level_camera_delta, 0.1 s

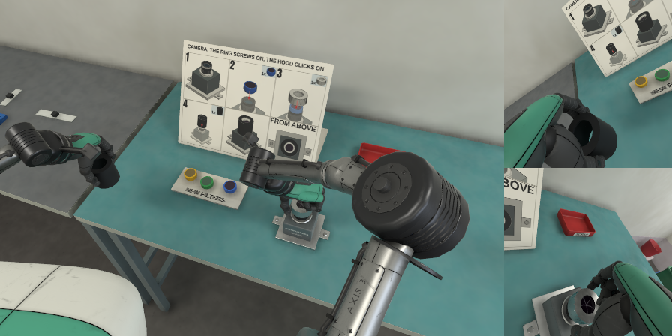R 70 735 500, 0 100 0, 94 1 33, 36, tips 15 12 125, 15 82 125, 6 43 74, -10 40 66, -21 39 60. L -392 664 569, 0 100 0, -18 0 -98, 49, tips 15 -14 124, 24 -79 126, 6 -77 126, -10 -43 56, -22 -42 51. Camera 1636, -5 77 64, 100 6 0

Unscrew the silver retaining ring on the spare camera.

R500500500500500500494t500504500i500495500m500500500r500500500l500500500 L500500500500500500485t504458487i498524495m499520494r500501500l500500500
